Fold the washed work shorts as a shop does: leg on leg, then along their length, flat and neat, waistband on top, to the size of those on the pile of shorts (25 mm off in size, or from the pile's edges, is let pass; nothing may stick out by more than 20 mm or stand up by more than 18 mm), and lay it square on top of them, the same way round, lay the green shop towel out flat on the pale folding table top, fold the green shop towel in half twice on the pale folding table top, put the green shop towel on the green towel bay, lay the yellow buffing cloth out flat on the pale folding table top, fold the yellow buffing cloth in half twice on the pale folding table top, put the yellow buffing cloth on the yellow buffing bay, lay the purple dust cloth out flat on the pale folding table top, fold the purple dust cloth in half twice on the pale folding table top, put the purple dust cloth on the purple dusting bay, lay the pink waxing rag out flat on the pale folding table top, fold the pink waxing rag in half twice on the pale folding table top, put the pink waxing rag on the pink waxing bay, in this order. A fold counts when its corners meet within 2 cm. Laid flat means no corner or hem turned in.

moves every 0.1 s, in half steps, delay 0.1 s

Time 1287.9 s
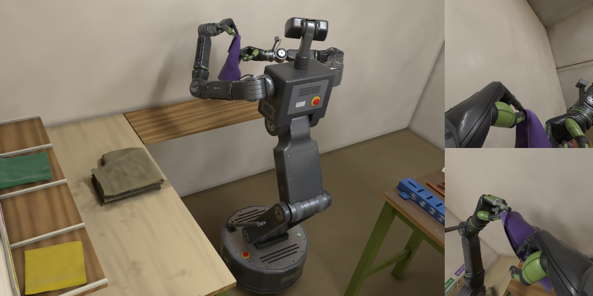C535 R540720772426514434433492574015t515525624i515568625m507544574r490540566l478539559e667715784 L530696788564566540479565427000t515462626i516447626m506455562r490457556l478458551e491736701

hold
L501498496
hold
hold
hold
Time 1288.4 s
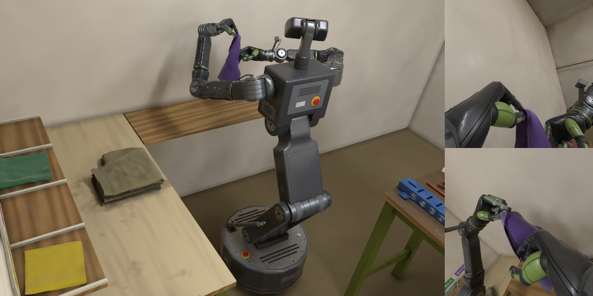C535 R540720772426514434433492574015t515525624i515568625m507544574r490540566l478539559e667716784 L530696788564566540479565427000t515462626i516447626m506455562r490457556l478458551e491736701

hold
hold
hold
hold
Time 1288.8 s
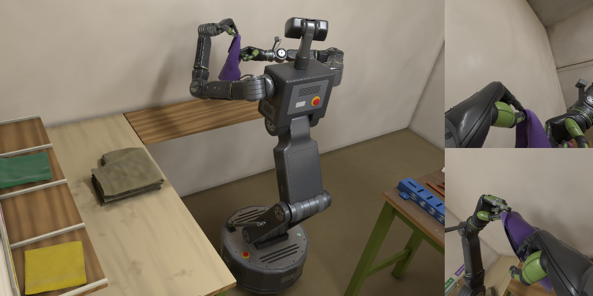C535 R540720772426514434433492574015t515525624i515568625m507544574r490540566l478539559e667716784 L530696788564566540479565427000t515462626i516447626m506455562r490457556l478458551e491736701

hold
hold
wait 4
Re499516499
hold
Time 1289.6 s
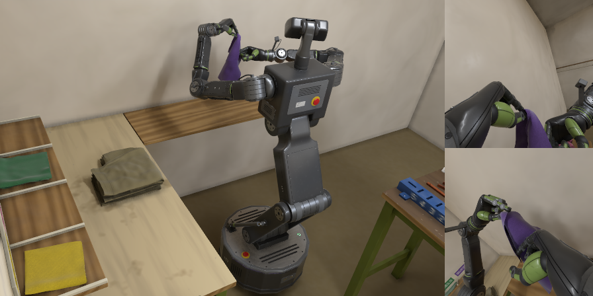C535 R540720772426514434433491574015t515525624i515568625m507544574r490540566l478539559e667716784 L530696788564566540479565427000t515462626i516447626m506455562r490457556l478458551e491736701

R500498497e497524497
hold
Re496542493
R499498487e491568489
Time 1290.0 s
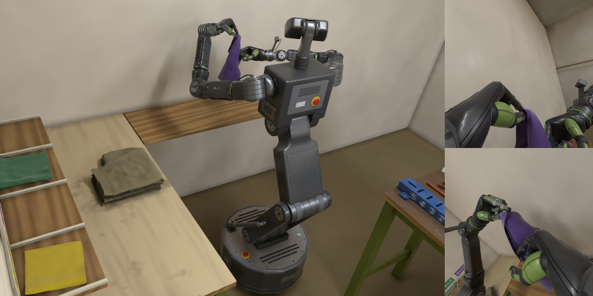C535 R540720772426514434433491574015t515525624i515568625m507544574r490540566l478539559e667719783 L530696788564566540479565427000t515462626i516447626m506455562r490457556l478458551e491736701

R499500490500506500500e489584480 Le496496499
R500498494500514500500e489576477
R500496494500518500500
R499498493500520500500
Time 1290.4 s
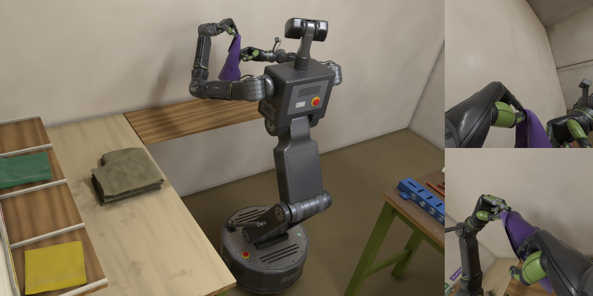C535 R539720771421514441439492579015t515525624i515568625m507544574r490540566l478539559e665738778 L530696788564566540479565427000t515462626i516447626m506455562r490457556l478458551e490736701

R497496494501522501500
R497496494501524501500
R499496493501526501500
R497496492500526500500
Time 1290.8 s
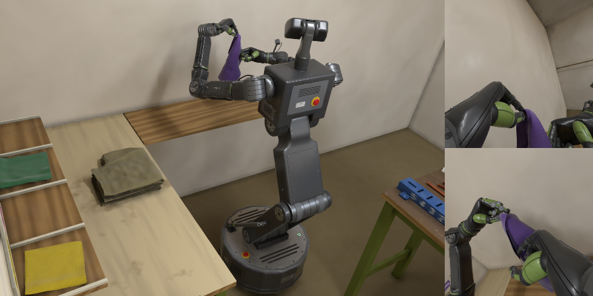C535 R538720771413514453452491587015t515525624i515568625m507544574r490540566l478539559e661748774 L530696788564566540479565427000t515462626i516447626m506455562r490457556l478458551e490736701

R497498492500524500500
R496498493501524499500
R496498493501524499500
R497496492501522501500
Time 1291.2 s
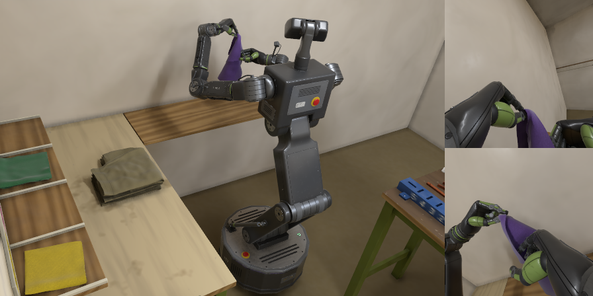C535 R537720771406515470469492595015t515525624i515568625m507544574r490540566l478539559e654759767 L530696788564566540479565427000t515462626i516447626m506455562r490457556l478458551e490736701

R499498493501520501500
R500498494500518500500e472518483
R499500496500514500500
R499498496500508500500
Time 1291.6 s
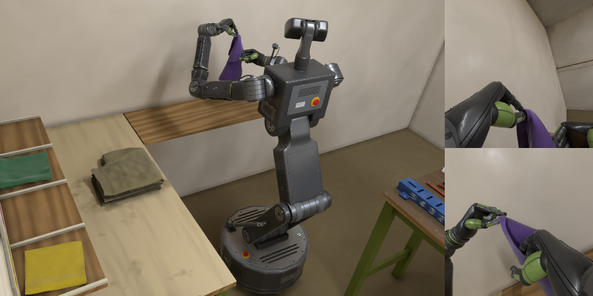C535 R537720771402514484483491598015t515525624i515568625m507544574r490540566l478539559e646765762 L530696788564566540479565427000t515462626i516447626m506455562r490457556l478458551e490736701

hold
hold
hold
hold
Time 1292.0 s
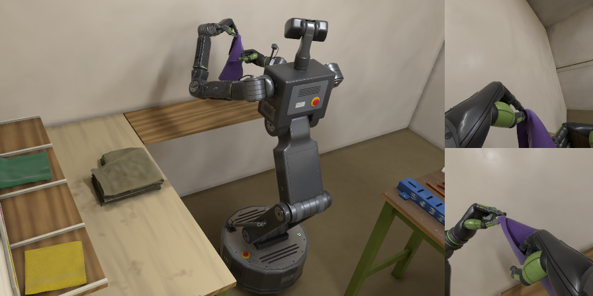C535 R536720771402514486485491598015t515525624i515568625m507544574r490540566l478539559e644766761 L530696788564566540479565427000t515462626i516447626m506455562r490457556l478458551e490736701

hold
hold
R503498500
hold
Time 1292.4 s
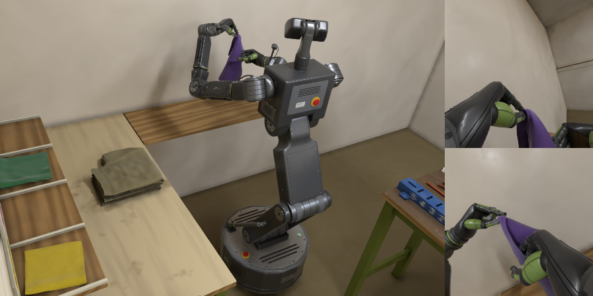C535 R536720771402514486485491598015t515525624i515568625m507544574r490540566l478539559e644766761 L530696788564566540479565427000t515462626i516447626m506455562r490457556l478458551e491736701

hold
R503498497
hold
hold
hold
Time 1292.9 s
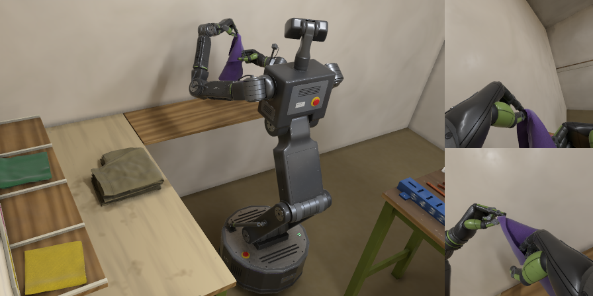C535 R537720771402514486485491598015t515525624i515568625m507544574r490540566l478539559e645766761 L530696788564566540479565427000t515462626i516447626m506455562r490457556l478458551e490736701

hold
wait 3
R500498500t500504500i500495500
R499496501
R500496503t500504500i500495500
